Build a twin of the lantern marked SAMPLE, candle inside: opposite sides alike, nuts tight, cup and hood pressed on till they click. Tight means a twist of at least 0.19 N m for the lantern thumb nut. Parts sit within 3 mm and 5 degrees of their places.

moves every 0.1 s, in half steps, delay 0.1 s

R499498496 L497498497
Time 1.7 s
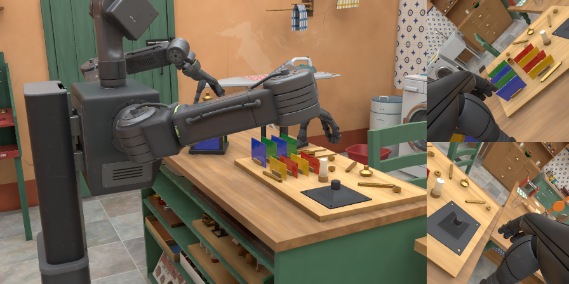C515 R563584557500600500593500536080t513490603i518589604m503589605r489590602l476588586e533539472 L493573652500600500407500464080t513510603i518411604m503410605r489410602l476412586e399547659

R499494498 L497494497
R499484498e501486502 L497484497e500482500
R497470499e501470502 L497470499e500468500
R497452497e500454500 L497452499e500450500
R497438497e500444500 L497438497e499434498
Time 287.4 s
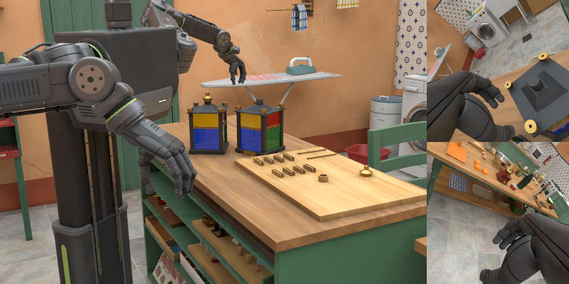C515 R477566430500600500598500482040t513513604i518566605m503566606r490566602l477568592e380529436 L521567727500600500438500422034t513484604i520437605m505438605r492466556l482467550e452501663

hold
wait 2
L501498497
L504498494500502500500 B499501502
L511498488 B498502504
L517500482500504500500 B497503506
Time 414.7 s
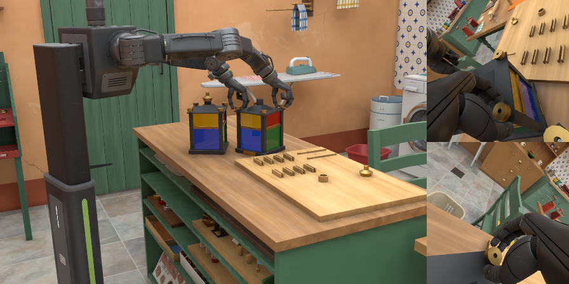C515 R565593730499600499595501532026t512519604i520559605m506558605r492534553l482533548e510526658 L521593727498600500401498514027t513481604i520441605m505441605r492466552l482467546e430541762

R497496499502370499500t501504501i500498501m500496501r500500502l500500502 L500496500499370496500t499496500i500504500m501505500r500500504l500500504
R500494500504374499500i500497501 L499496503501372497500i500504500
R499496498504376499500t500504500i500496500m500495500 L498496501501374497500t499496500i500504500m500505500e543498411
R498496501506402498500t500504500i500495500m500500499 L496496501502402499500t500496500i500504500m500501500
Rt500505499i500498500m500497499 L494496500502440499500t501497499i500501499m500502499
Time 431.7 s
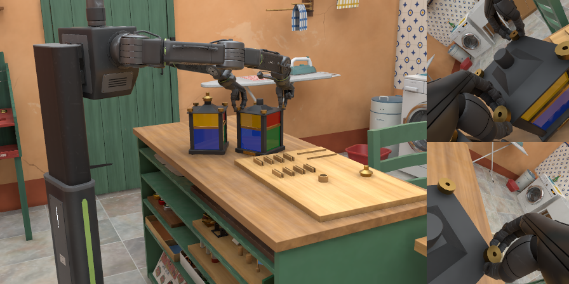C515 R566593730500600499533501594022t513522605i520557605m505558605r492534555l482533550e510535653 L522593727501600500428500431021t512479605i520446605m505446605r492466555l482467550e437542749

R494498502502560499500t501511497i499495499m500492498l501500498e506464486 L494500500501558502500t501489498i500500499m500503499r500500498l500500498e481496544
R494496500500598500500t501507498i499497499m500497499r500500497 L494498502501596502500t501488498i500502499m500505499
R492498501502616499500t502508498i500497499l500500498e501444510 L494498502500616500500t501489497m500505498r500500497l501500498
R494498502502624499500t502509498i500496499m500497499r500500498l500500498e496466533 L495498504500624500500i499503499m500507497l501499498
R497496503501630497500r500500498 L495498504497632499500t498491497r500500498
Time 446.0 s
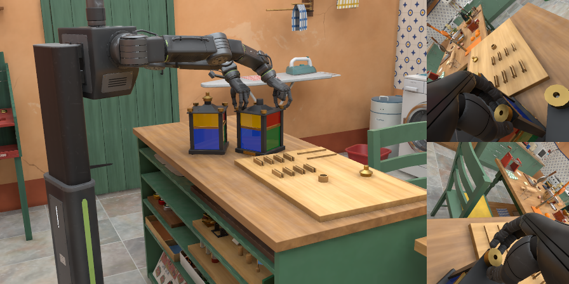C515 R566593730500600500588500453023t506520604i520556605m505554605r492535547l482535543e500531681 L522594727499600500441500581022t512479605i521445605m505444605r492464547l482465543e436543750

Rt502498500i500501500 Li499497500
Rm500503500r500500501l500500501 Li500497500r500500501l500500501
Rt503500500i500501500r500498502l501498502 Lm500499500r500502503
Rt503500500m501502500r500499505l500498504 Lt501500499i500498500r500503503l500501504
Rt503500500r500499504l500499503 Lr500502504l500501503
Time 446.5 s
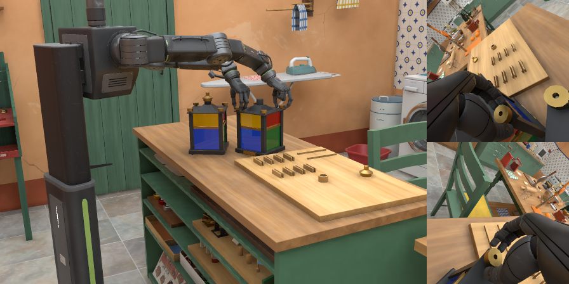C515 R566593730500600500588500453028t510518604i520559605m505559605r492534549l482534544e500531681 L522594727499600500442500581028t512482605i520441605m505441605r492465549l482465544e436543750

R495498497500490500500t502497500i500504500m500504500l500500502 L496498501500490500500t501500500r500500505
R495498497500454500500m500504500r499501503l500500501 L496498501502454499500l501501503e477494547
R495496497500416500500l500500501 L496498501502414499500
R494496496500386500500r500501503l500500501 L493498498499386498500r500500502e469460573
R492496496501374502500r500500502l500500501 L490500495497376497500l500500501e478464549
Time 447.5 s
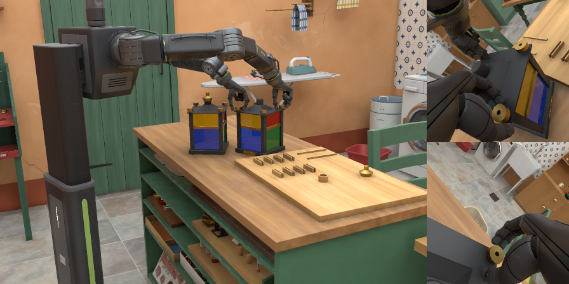C515 R565594730499600498577502564035t512515604i520563605m505564605r491534555l482533550e510526654 L521594727499600500402499478027t513481605i520441605m505441605r492466556l482467550e432540760

R501494497504388499500 L498496501501386497500t500495500i500505500m500505500
R499496498506422498500 L496496501502420499500t500499499i500501500m501500500
R496498501506468498500 L494496500502468499500t500494498i500501499m500501499r500500499l500500499
R494500500502530499500 L494498502501528502500t501490497i499503499m500503498r500500497l500500498e493494519
R494498500500578500500e506450486 L494498502501576502500t501487497i499504499m499505498l501500498
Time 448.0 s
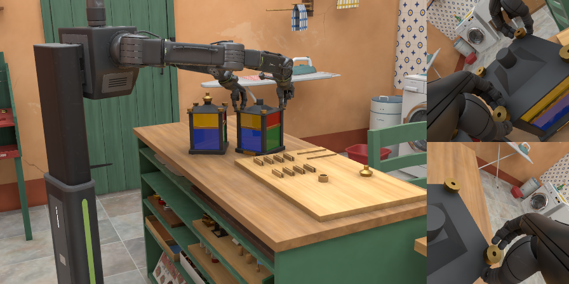C515 R566594730500600499534501594035t512515604i520563605m505564605r491534556l482533550e510535653 L522593726501600500428500431018t512477604i520446605m505444605r492466555l482467549e437541748

R492496501500606500500 L494498502500606500500t501489497l501500498
R492496501502618499500 L495498504500618500500t500489497i500503499m500504499r500500498l501500498
R494498502502624499500 L495498504498626501500t498490497r500500498l500500498
R498498501501630497500 L497498503497630499500r500500498l500500498
R500496500501634496500e474494596 L497498505497634499500t497491498r500500498l500500498
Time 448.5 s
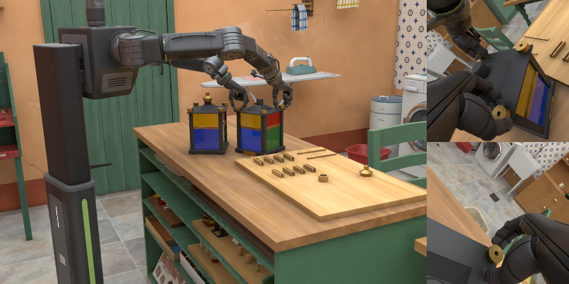C515 R565594730498600499591502541035t512515604i520563605m505564605r491534556l482533550e510524657 L521594726498600500400498504016t515475604i520447605m505445604r492466551l483467546e431541761

R500496500501632496500 L499496504497632497500t496491498i499504499r500500498
R498494501499602496500 L499496503496602495500
R494496502499562496500 L499496503496562495500t492491497i499505499r499499498l500499499
R494498500
hold
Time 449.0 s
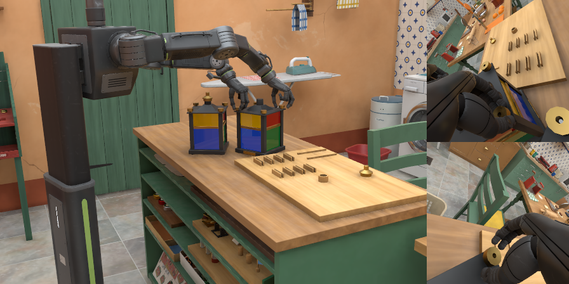C515 R565593730500600501598500481035t512515604i520563605m505564605r491534556l482533550e505525670 L521593726499600500421500561015t519474604i519448605m505445605r492466549l482467544e432544759

R496500499498502501500
R496500501 Lt490492497i500502499r500499499l500499499
hold
L499498504
Lt494495499i500501500m500503499
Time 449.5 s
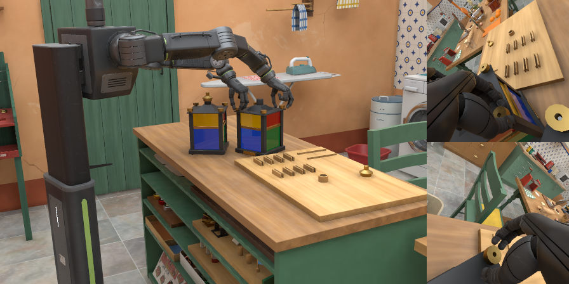C515 R565593730500600500598500479035t512515604i520563605m505564605r491534556l482533550e505526672 L521593726500600500422500562015t519474604i520448604m505445605r491465548l482465543e432545758

Lt499499500m500501500
Lt500501500i500499500m500499500
L499498504t499502500i500498500m500498500
Lt498502500i500497500m500497500
Lt498502500i500497500m500497500
Lt496507500i500492500m500493500r500501502l500500501
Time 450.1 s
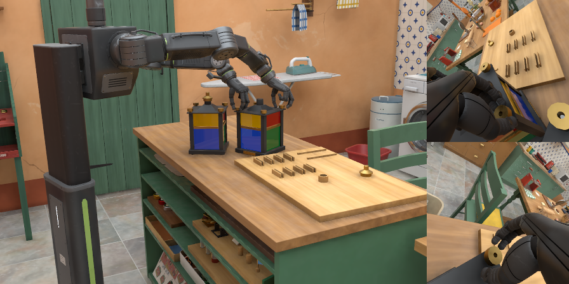C515 R565594730500600500598500479035t512515604i520563605m505564605r491534556l482533550e505526672 L521593727500600500422500562021t520478604i520445605m505443605r491465548l482465543e432545758

Lt494509500i500491500r500501504l500501503
Lt494507500i500494500r500501503
Lt496503500r500501505l501501504
R496498499500484500500 L496498499500484500500t498500500
R497498499500444500500 L496500501500444500500r500500504l500501503
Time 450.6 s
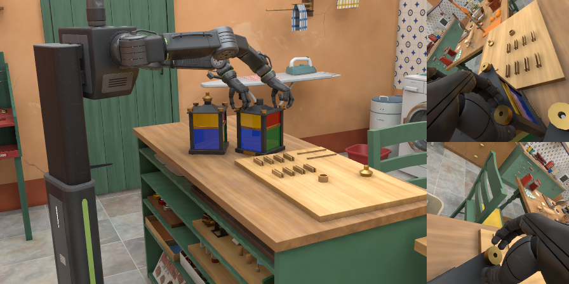C515 R565594730500600500598500479035t512515604i520563605m505564605r491534556l482533550e505526672 L522593727500600500422500562036t513486604i520437605m505436605r492467553l482467547e432545758

R497496499500404500500e528486424 L496500499500404500500r500500502l500501502
R495496497502378499500 L495498497500380500500e492484515
R495496497502376499500 L496496495499376496500
R495496497504408499500 L499496496499408496500
R499494498503448497500 L500494500501446496500
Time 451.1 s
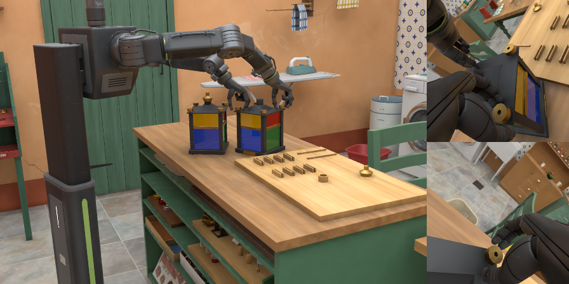C515 R565593729500600499587501549035t512515604i520563605m505564605r491534555l482533550e510524656 L521594727499600500400499495036t513485604i520437605m505436605r492467555l482468550e431542761

R498496501
hold
hold
hold
hold
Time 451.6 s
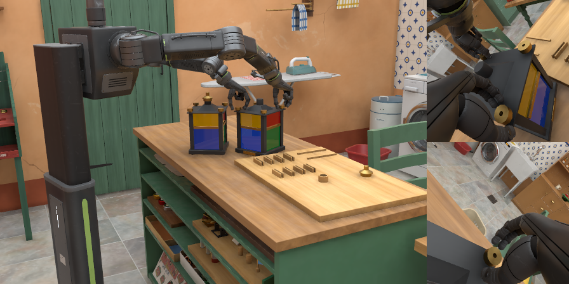C515 R566593730501600500582499557035t512515604i520563605m505564605r491534555l482533550e510525654 L521593727500600500401500485036t513485604i520437605m505436605r492467555l482468550e431542760

hold
L497500499
hold
hold
L496500499
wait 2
R494498500t500501500i500501500 L496498499t500496500i500503500m500503500
R494500500t501505500i500499501m500498500r500500499l500500499 L494498500t500495500i500501501m500501500
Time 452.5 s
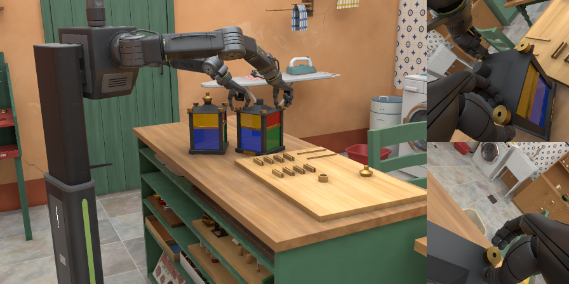C515 R566593730501600500582499557035t512515604i520563605m505564605r491534555l482533550e510525654 L522594727500600500401500485036t513485604i520437605m505437605r492467555l482468550e432542760

Rt500502500r500499500l501500500 Lt500498500
Rt500504500i500496500m500495500l501500500 Lt500496500i500504500m500504500
Rt500504500i500494500l500500501 Lt500496500i500505500
Ri500494500m500495500 Li500505500m500504500
Rt500504500i500495500m500495500r500501500 Lt500496500i500505500m500504500
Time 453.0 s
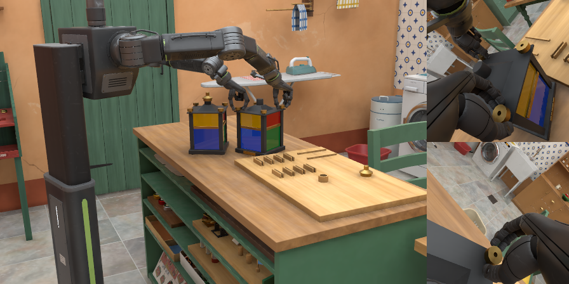C515 R565594730501600500582499557024t513521604i520557605m505558605r492533556l482533550e511525654 L521594727500600500401500485024t513478604i520442605m505442605r492467555l482468550e431542760

Rt500504500i500494500 Lt500496500i500505500m500504500
Rt500499500i500494500m500495500 Li500505500m500504500
R496498501498506501500i500499500m500495500e497498518 L496498501500508500500t499500500i500502500m501500500
R496498501499544503500t500504499i499497499m500499500l500500499e491490537 L496498501498546501500t500492498i499503499m500503499r500499499
R494498500499588503500t501513497i499494498m500497498r500500498l500500498 L494500502498590501500t501485495i499506497m500506497r500500498l500499498
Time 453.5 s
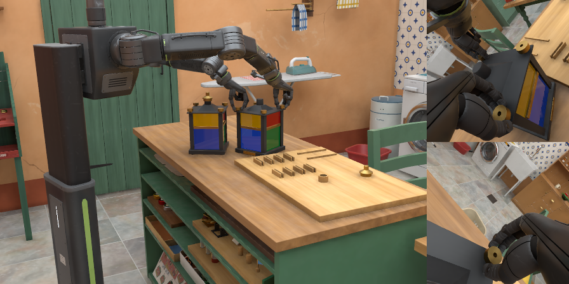C515 R566594730500600500584500555020t513521605i520554606m505553606r492534556l482533551e510525654 L521594727500600500401500488020t513478605i520446606m506444605r492467555l482468550e431542760

R496498499500622500500t502520494i499490497m500494496 L495498504498622501500t502480493i499508497m499509496r500500497l501500498
R496496501499632496500t502518494i499490497m499492496r500500497l501500498 L497496503499630498500t501485494i499507497l501500498
R496496501499602496500t502516495i498491497m499492497l501500498 L501496502496600495500i499508498r500500498l501500498
R497496499499560496500r500500498 Lr500500498
R497496497t507516495r500500498l500500498 Lt495488496r500500498l500500498
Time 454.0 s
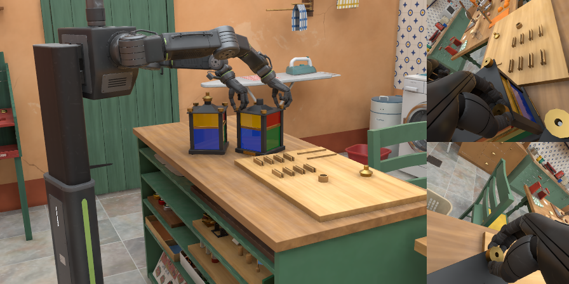C515 R565594730499600500598501483011t507528603i520549605m504553604r492534552l483533547e505526671 L521594727499600500420500560009t520470602i520448605m504448603r492467552l483467547e431545759

Rr500500498l500500498 L497496499499508498500t492488496m501505499r500500498l500500498
Rt510517494r500500498 Lm501504499r500500498
Rm500491496r500500498l500501498
Lt490486495r500499498l500499499
R497498497500516500500t511517494r500501498l500501498 L498498501502514499500e510490486
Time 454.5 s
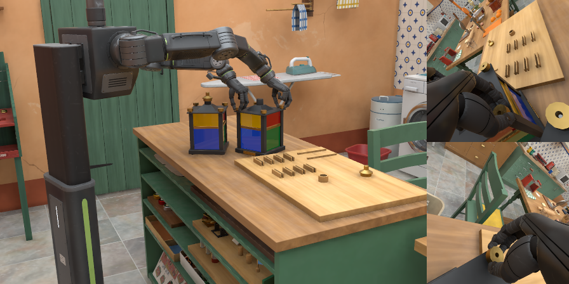C515 R565594730500600500598500479013t508527604i521551605m504554605r492534550l482534545e505526672 L521594727500600499422500562011t521471603i520448605m505447604r492467549l482467545e431545758

R499498496500544500500 L498498501502542499500
R497498497500558500500 L498496501500556500500t489485494m500507497r500499499l500499499
R497498497500546500500 L498498501500546500500
Rt511519493i497488496m500492497r500501499l500501499 Lt487485494i499506498m500508497
L501498502
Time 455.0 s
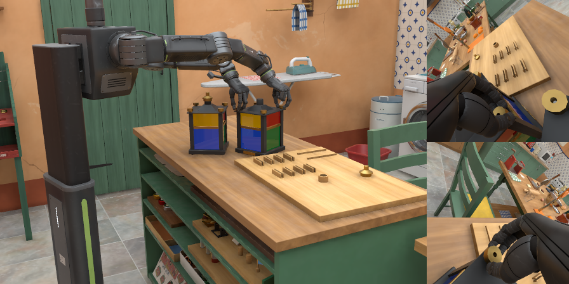C515 R565593730500600500589500455015t509525604i521553606m504553604r492535548l482534543e500531680 L521594726499600500440500580010t520471604i520450604m505447604r492465548l482465543e436544751

hold
Li499503499m500506498r499499499
Rt510516495i498490497m500494498 Lt492488496m500505498
Rt504506499i499496499m500497499 Lt496496499i500501500m500502500r500499500
Rt500499500i500501500m500501500 Lt500501500i501500500m500499500r501501501
Rt500499500i500501500 Lt499501500i500499500
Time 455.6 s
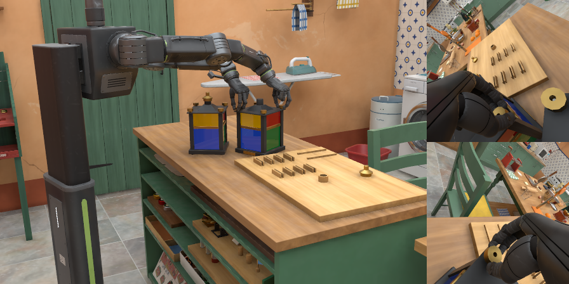C515 R565593730500600500589500454016t508525604i521553606m504554605r492536547l482535542e500531681 L521594726500600500441500581011t522472604i520450605m505447605r492464547l482465543e436544750

Rt501498500i500502500m500502500 Lt498502500i500498500m500498500
Rt501498500i500502500m500502500 Lt497502500i500498500m500497500
R495498497t502496500i500506500m500505500r500500501l500500501 Lt496506500i500494500m500495500l500500501
Rt503492500i500509500m500509500r500500503l500499503 Lt492511500i500488500m500492500r499500502l500500502
Rt503494500m501507500r500499503l501497503 Lt490512500i500490500r499501505l500501502
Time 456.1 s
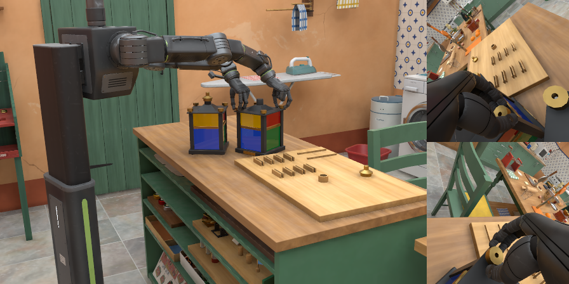C515 R565594730500600500589500454026t509520604i521558606m504559605r492536548l482535543e500531681 L521594727500600500441500581021t521477604i520444605m505442605r492465548l482465543e436544751

Rt503496500i499504499m501503500r500498505l500499503 Lt492508500r500501504l500502505
Rr500499504 Lt496502501r500500502
Rr500499504l500500502 Lr500500502
Rr500500502 L494498500500496500500
Rr500500502 L496496501500462500500t500499500r500500502l501500501e481490540
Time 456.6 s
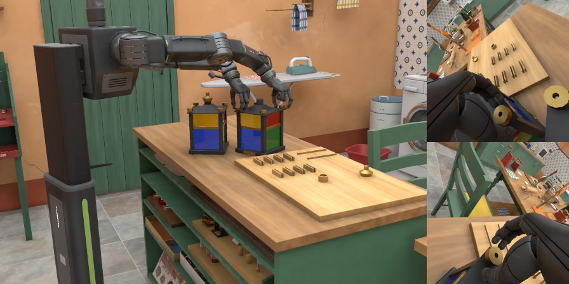C515 R565594730500600500589500454036t512515604i520564605m505563605r492534553l482534547e500531681 L522594727500600500441500581037t513486605i520436605m505437605r492466553l482467549e436544751

Ri500499500l500500501 L496498501500420500500r500500502
Rl500500501 L492498501499386498500m500500501
Rl500500501 L489502497497374499500l500500501e475466552
Rl501500502 L490498495497376497500e490488520
L496498493496390495500e502516493
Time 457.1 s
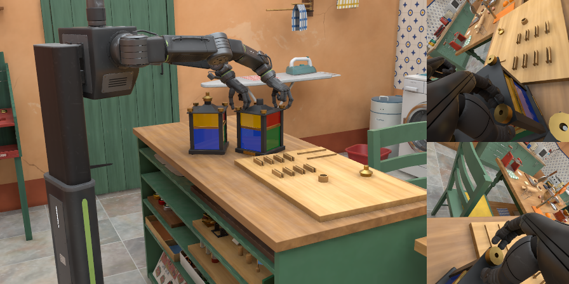C515 R565594730500600500589500454036t512515604i520563605m505563605r492534555l482533548e500531681 L521594727499600502409498541036t513485605i520436605m505436605r492466555l482467550e431539761

L501498496498414494500
L502498499499444496500
hold
L496496501
hold
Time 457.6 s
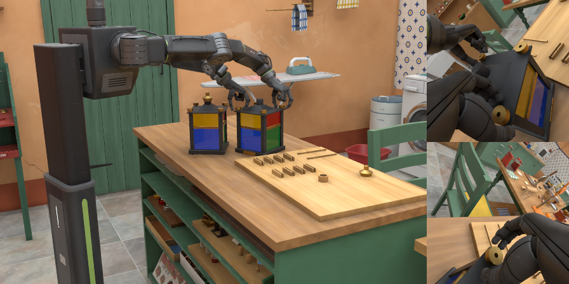C515 R566594730500600500589500454036t512515604i520563605m505563605r492534555l483533550e500531681 L521594727501600500401500487036t513485605i520436605m505437606r492466555l482467550e431541760

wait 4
R495498497
hold
hold
R494496496 L496500501
R496494495500494500500
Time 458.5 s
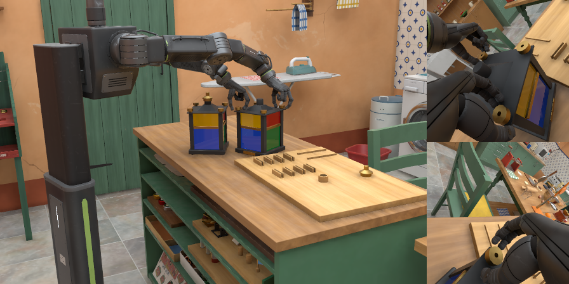C515 R565594730500600500589500454036t512515604i520563605m505563605r492534555l483533550e500531681 L521593727500600500401500485036t513485605i520436605m505437606r492466555l482467550e432541760

R496494495499456498500e527470453 Le501504497
R496496495500412500500 L496498501
R494498496500374500500
R492498494501356502500e546474380
R492496496502366499500e531488402
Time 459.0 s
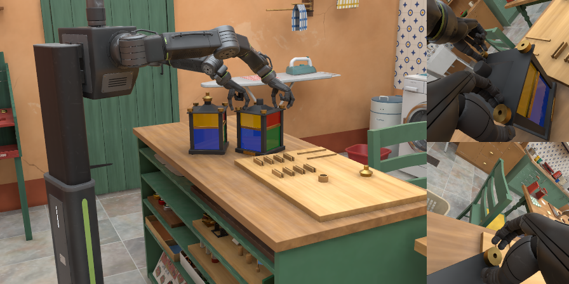C515 R566594730500600499600500499036t512515604i520563605m505563605r492534555l483533550e506525669 L521594727500600500401500485036t513485605i520436605m505437606r492466555l482467550e431541760

R493494498502390499500
R496494499504428499500
R496496501
hold
hold
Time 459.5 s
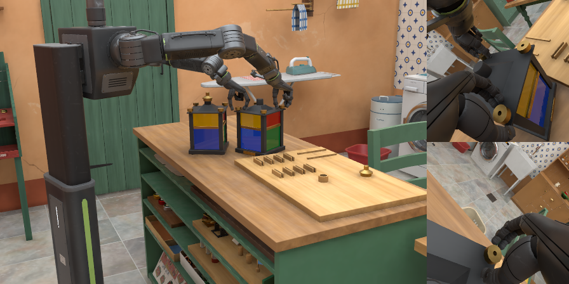C515 R565593729500600500583500556036t512515604i520563605m505563605r492534555l483533550e510524654 L521594727500600500401500485036t513485605i520436605m505437606r492466555l482467550e431541760

hold
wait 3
R494498502
hold
hold
hold
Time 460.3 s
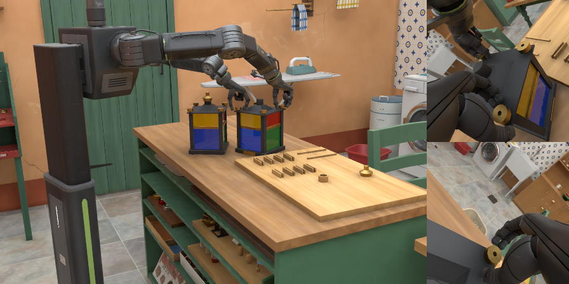C515 R565593729500600500582500557036t512515604i520563605m505563605r492534555l483533550e510524654 L521594727500600500401500485036t513485605i520436605m505437606r492466555l482467550e431541760

R496498501t500501500i500499500m500499500 Lt500498500i500501501m500502500
Rt500502500 Lt500495500i500504501m500506500
Rt501511499i500495500m500495499r500500499l500500499 Lt500495500i500505500
R496498501t500504500i500496500m500496500r499500500l499500500 Lt500495500i500506500m500506500
Rt500503500i500496500m500496500 Lt500496500i500506500m500506500
Rt500502501i500496501m500496501 Lt500496500i500505500m500506500
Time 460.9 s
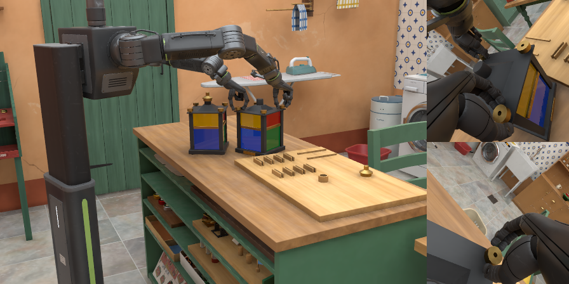C515 R565593730500600500582500557025t513521604i520559605m505560605r492534555l482533550e510524654 L521594727500600500401500485026t513480605i520441605m505443606r492466555l482467550e431541760

Ri500496500m500496500l501500500 Lt500495500i500506500m500501500
Rt500503500i500495500m500495500l501500500 L494498500t499500500i500506500m500500499
Rt500499500i500494500m500495500 Lt500495499i499503499m500505498
Rt500501500i500499500m500499500 Lt501486495i498506497m499511496r500500498l500500498
Rt501512497i499495498m500496498r500500499l500500499 Lt502479493i498510496m499514495l501500498
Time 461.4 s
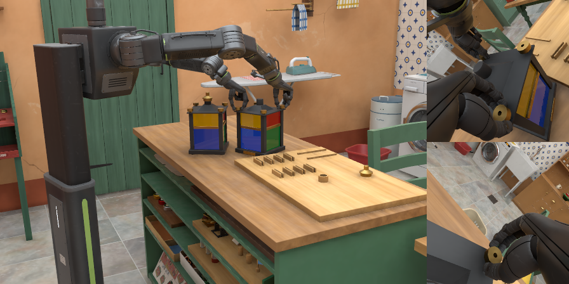C515 R566593730500600500582500557020t513521605i520554606m505554606r491534555l482533550e510524654 L521594727500600500401500485019t512477605i521446606m505445606r492466555l482467550e431541760

Rt502523492i499492496m499492496r501500497l500500498 Lt502482494i498509497m500512496r500500497l501500498
Rt503528489i498488496m499489495 Ll501500498
R496498499500506500500t503526490i498488496l501500498 L496496501500508500500t502482494i498510497m500512495r500500498
R496498501498544501500i498487495r500500498l501501498 L496498499500546500500t503479492i498511496m499514494r500500498l500500498
R496498501498588501500r500500498 L496498499501590502500t503477491i498513495m499515493r500500498l500500498
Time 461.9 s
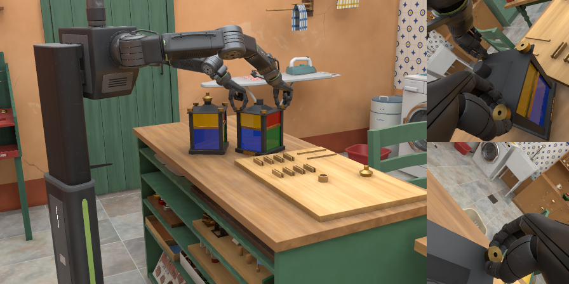C515 R565594730500600500583500556016t512524604i520554605m505553605r492534553l482533548e510524654 L521594727500600500401500486017t513475604i520446605m505446606r492467552l483467547e431541761

R496496501499622498500r500500498l500500498 L494498502498622501500t502476490r500500498
R496496501499632496500t507525490i498488496m500489495r500500498l500500498e461514613 L496498501497630499500r500500498l500500498
R496494499499602496500t509523491m500489495r500500498 L496496501497600497500t498480492i498513496m500514494r500499498
R494494500t512523491i498490497r500500498l500500498
R494496500499526498500t515523491i497488496r499501498 L493496498499526496500t492480492i497515495m500511495l500499499
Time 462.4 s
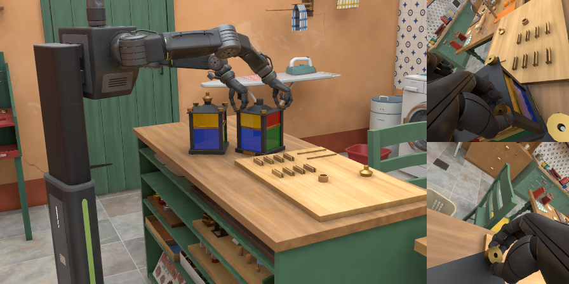C515 R566594730499600500599501485011t504528603i521551604m505551604r492534549l482534545e505525671 L521594727499600500418499557011t521472603i520447605m504450605r492466549l482467544e431544759

Rt517523491l500501499 Lt490479491r499499499
hold
R494496506t516523490i497486494m499493497r500501499l500501499 Lt489479491i499513495m501512494l500499499
hold
R494496508500514500500t517524490i497485494r500501499 L497498503500514500500t488479490i499512495m501514493r500499499
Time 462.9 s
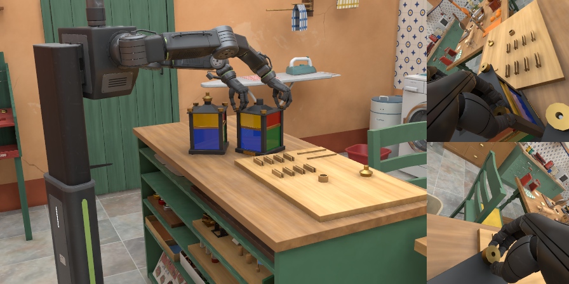C515 R566594729500600500598500479010t506528603i521552605m505549603r491535548l482535543e505525672 L521594727500600500422500562011t520472604i520448605m504448605r491465548l482466543e431545759

R496496508500542500500 L497500503501542502500t487478490i497510496m500513494l500499500e526490456
R496496508500556500500t518524489i497484494m501494498r500501500 L495498504498556501500
R495496510500544500500t509523491i497488496m501494497 L495498504498546501500
R495496510t509524490i497486495m500494497 Lt486478490m501514494
R494496508500510500500 Li499507498m501516493
